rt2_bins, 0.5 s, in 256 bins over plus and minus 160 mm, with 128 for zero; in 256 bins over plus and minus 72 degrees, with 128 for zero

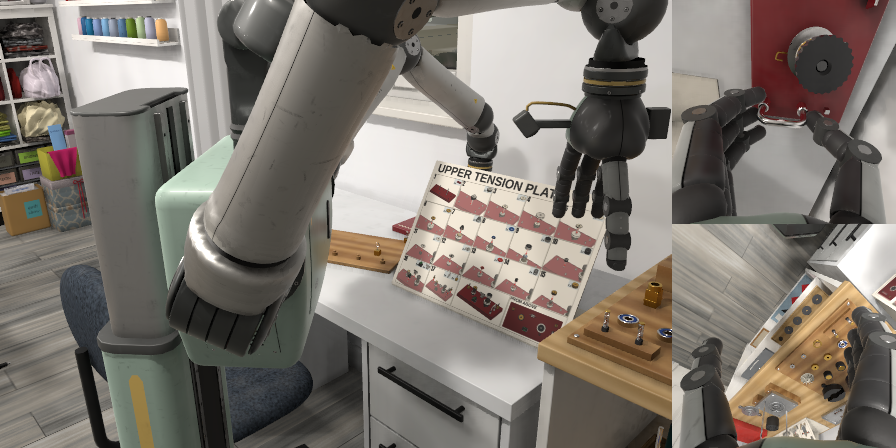R 467 -131 376, 0 0 -100, 0 100 0, 126, tips 0 -75 145, 23 74 147, 0 74 147, -23 74 147. L 425 673 65, -5 -3 -100, 64 77 -5, 46, tips 0 31 145, 23 -27 146, 0 -32 147, -23 -26 146. Base. Camera 261 -788 629, -12 93 -35, 99 11 -4

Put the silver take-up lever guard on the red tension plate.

0 128 128 128 128 128 128 0 128 128 128 128 128 128 128 128 128 128 128 128 128 128 123 128 128 128 195 128 124 127 128 129 128 128 130 128 128 130 127 128 128 128
